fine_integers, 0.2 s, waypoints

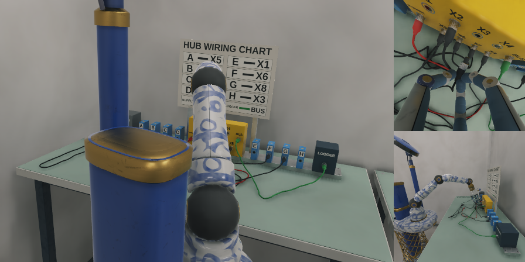R 633 331 119, 33 6 -94, 13 -99 -1, 7, tips 0 -15 147, 6 9 145, -5 6 143. Base. Camera -463 -277 545, 81 50 -31, 54 -84 6
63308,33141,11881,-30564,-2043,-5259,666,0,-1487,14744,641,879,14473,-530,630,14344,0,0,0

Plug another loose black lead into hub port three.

63306,33141,11881,-30567,-2047,-5257,0,0,-69,14038,-271,-123,13768,189,-81,13826,2,-2,-2
